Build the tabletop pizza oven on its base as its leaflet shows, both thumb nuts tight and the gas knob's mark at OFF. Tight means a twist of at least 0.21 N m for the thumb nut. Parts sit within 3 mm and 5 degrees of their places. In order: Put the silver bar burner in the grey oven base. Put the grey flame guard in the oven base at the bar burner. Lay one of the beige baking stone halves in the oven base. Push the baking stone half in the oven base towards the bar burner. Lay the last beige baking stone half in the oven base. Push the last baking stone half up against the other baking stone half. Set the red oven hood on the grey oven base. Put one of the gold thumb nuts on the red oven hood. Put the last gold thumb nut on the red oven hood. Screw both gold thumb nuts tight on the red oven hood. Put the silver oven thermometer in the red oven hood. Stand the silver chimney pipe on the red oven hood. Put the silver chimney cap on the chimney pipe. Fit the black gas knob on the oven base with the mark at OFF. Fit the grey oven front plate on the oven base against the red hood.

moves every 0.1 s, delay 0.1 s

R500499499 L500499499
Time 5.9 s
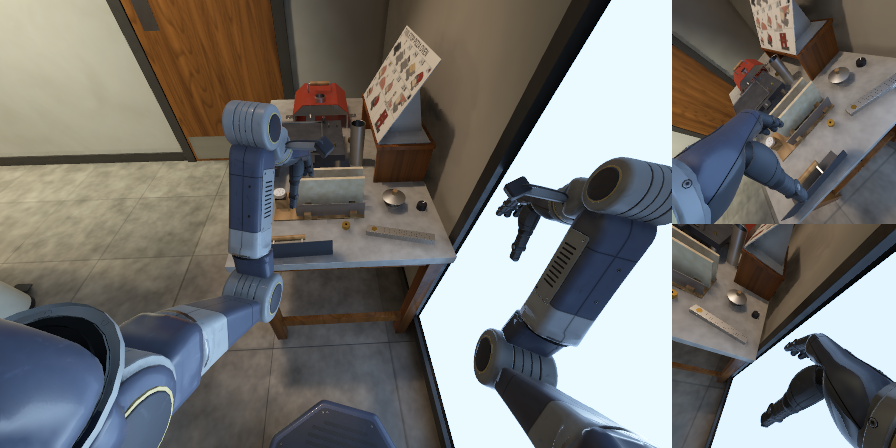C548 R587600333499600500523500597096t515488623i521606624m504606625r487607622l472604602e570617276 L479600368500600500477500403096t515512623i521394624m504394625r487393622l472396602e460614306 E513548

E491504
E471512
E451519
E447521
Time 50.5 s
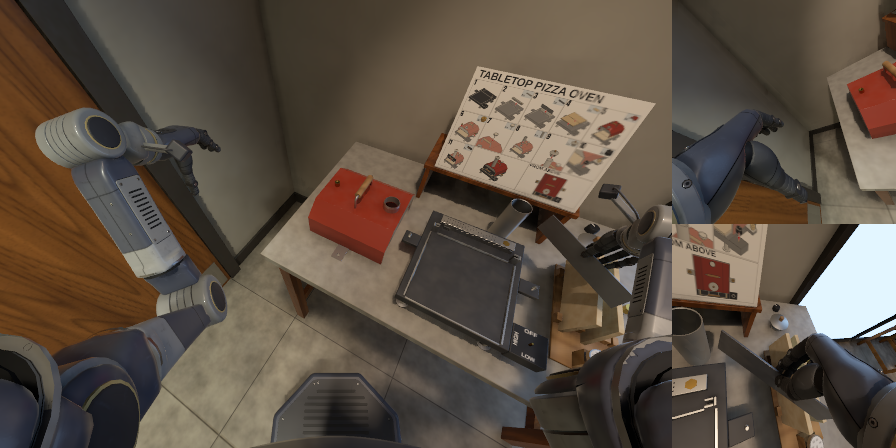C553 R648636331487599509589508545000t515540624i523553625m505552624r488550622l472550610e604612245 L426598361504598520483521404096t515512623i521394624m504394625r487393622l472396602e434617290 E500553

R460497521500481501500t497526487i497483492m500495498r501494497e499501506
R460497521499481501500e499499509
R459498521499482500500e500499511
R459498521500482500500t501526488i503479490e500499511
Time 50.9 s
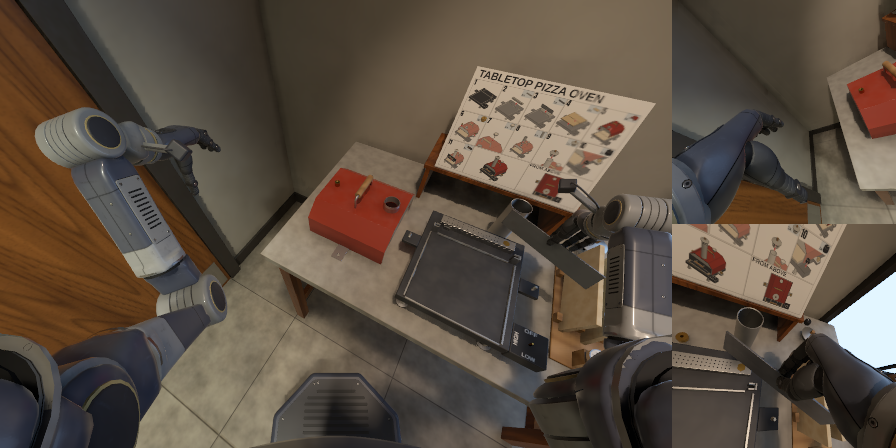C553 R630636340485599504572509569000t512541623i516554625m504552625r488549621l472550610e603613249 L426597361504598520483521404096t515512623i521394624m504394625r487393622l472396602e434617290 E500553

R459499521500481500500e500498513
R460503521499481500500e500498514
R462507520499482500500i500481491e499499514
R466512517500484500500e497500512
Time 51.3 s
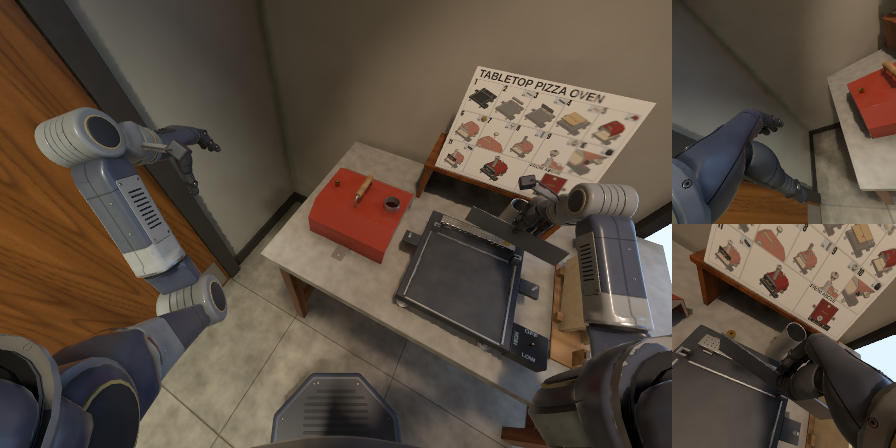C553 R613638350485599498550510586000t513540624i520553625m504552625r488550622l472550610e603612254 L426597361504598520483521404096t515512623i521394624m504394625r487393622l472396602e434617290 E500553

R471515513500486500500
R479515509500488500500
R488512505500492500500
R495506501500496500500t502527487m500496498
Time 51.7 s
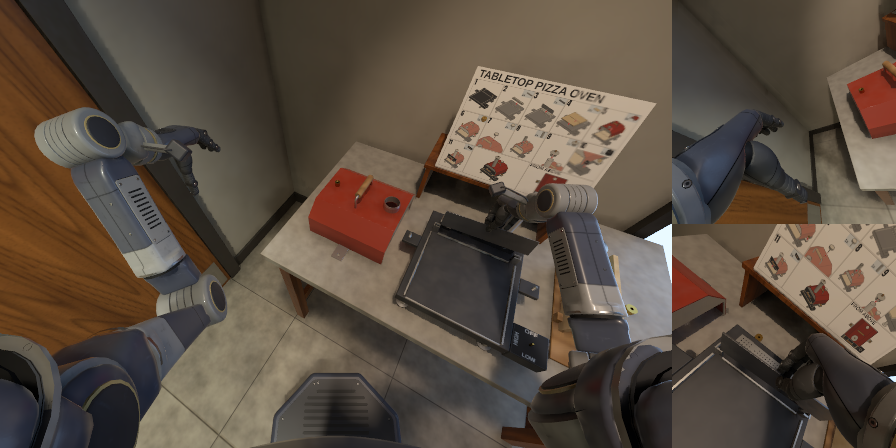C553 R604645354486599494533510594000t513540624i519553625m504552625r488549622l472550610e601613257 L426597361504598520483521404096t515512623i521394624m504394625r487393622l472396602e434617289 E500553

hold
R499498499
hold
R499498499501501500500
R499499498503501498500
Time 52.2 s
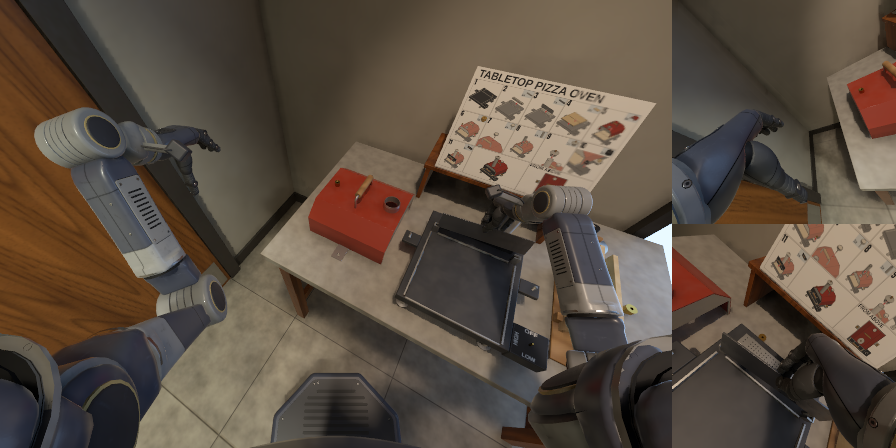C553 R603645354485599495533510594000t513540624i519553625m504552625r488549622l472550610e601614257 L426597361504598520483521404096t515512623i521394624m504394625r487393622l472396602e434617290 E500553

R499499498505502497500
R499499498506503496500
R499499498506502496500
R499499498506502496500
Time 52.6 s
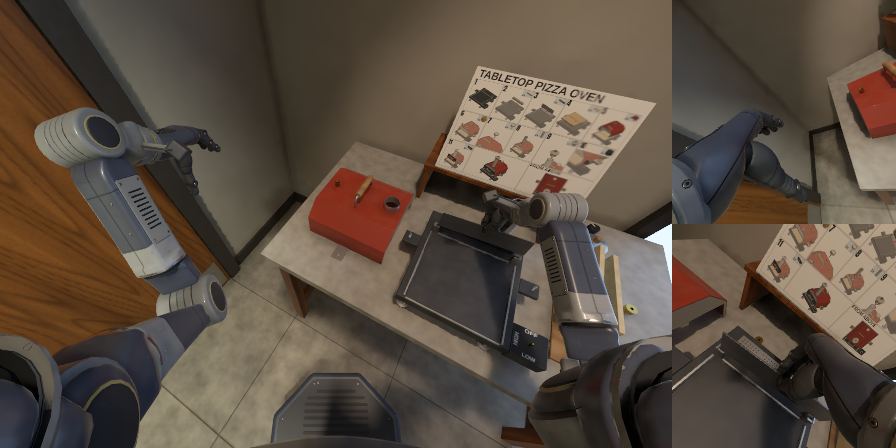C553 R603646354491599504536500593000t513540624i519553625m504552625r488549622l472550610e597617253 L426597361504598520483521404096t515512623i521394624m504394625r487393622l472396602e434617290 E500553

R499499498504502497500t503527487
R498499499502501499500
hold
hold
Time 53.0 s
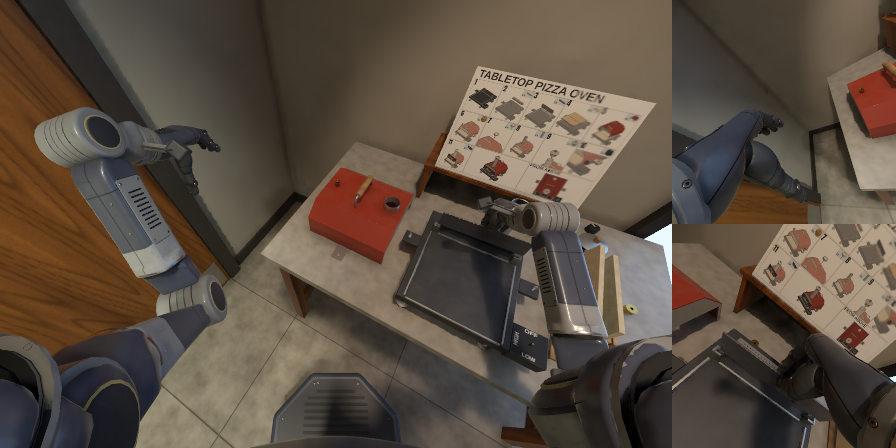C553 R603646354493599508538496593000t513540624i519553625m504552625r488549622l472550610e595619251 L426597361504598520483521404096t515512623i521394624m504394625r487393622l472396602e434617290 E500553

hold
R500500498
R500502498501499499500
R499503498
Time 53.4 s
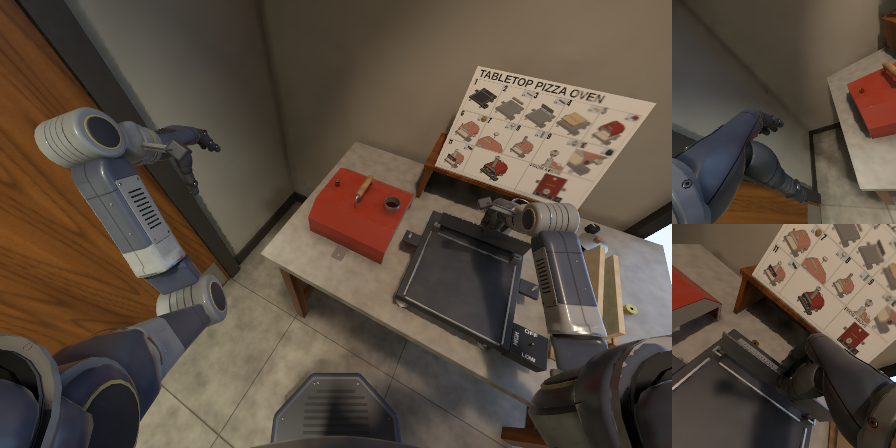C553 R603647354493599508537495593000t513540624i519553625m504552625r488549622l472550610e594620250 L426597361504598520483521404096t515512623i521394624m504394625r487393622l472396602e434617290 E500553

R499503498
R499504499t504527488m500497499
R498504500
R497503500
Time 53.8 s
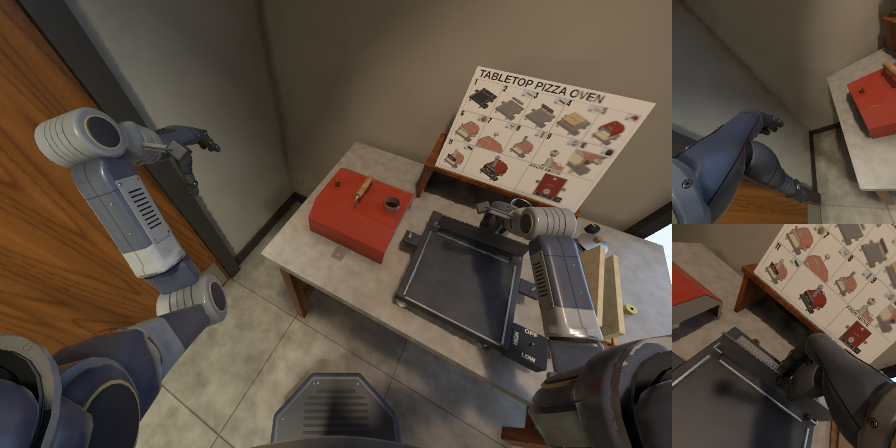C553 R603649354494599508537495593000t514540624i519553625m504552625r488549622l472550610e593620250 L426597361504598520483521404096t515512623i521394624m504394625r487393622l472396602e434617290 E500553

R496502500
R496502500
R497503500e501499500
R497504500501499501500e501499500
